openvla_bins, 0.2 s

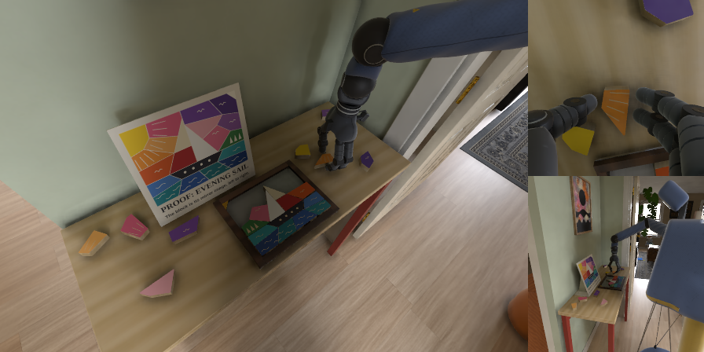R 204 -63 819, -7 60 79, 33 77 -55, 49, tips 0 -36 177, 15 35 178, -15 34 178. Base. Camera 629, 7 -60 -80

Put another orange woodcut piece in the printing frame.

128 128 128 128 128 128 62 128 133 128 128 123 128 128 124 128 128 128 128
